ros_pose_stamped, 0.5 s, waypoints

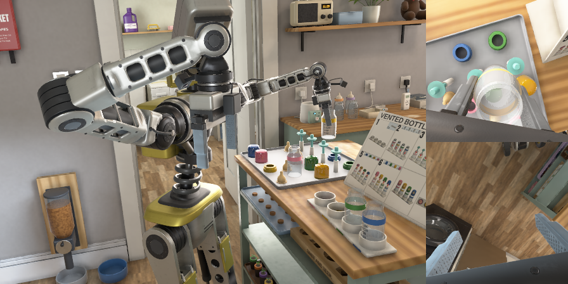R 304 -353 367, 0 0 -100, 0 100 0, 110. L 307 578 207, 20 6 -98, 24 -97 -1, 57. Base. Camera 647 -977 598, -47 83 -28, 88 48 -6
right_pose: {position: {x: 0.3040, y: -0.3527, z: 0.3672}, orientation: {x: 0.001, y: -1.000, z: 0.000, w: 0.000}}
right_gripper: {position: 0.1100}
left_pose: {position: {x: 0.3074, y: 0.5781, z: 0.2072}, orientation: {x: -0.987, y: -0.119, z: -0.104, w: 0.016}}
left_gripper: {position: 0.0570}
base: {forward: 0.0000, left: 0.0000, turn_left: 0.000}

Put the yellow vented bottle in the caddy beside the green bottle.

left_pose: {position: {x: 0.3674, y: 0.3868, z: 0.1961}, orientation: {x: -0.984, y: 0.146, z: -0.104, w: -0.015}}
left_gripper: {position: 0.0469}
base: {forward: -0.0001, left: 0.0000, turn_left: 0.000}
